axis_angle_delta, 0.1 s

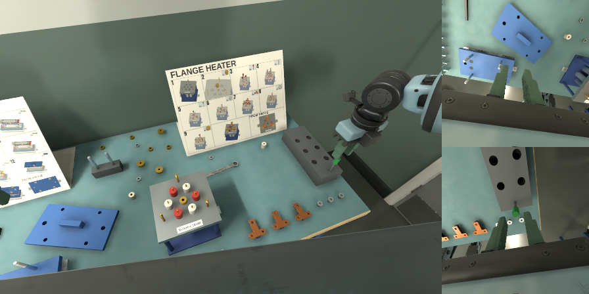R 443 -399 146, 0 -1 -100, 23 -97 1, 30. L 341 398 251, 0 0 -100, 22 -98 0, 26. Base. Head -7 50. Camera 120 -9 614, 63 -8 -77, -12 -99 0

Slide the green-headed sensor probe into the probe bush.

right position: 0.1 0.1 -2.2; rotation: 0.41 -0.63 -0.65 0.1
left position: 0.0 0.0 0.0
base: 0.0 0.0 0.0
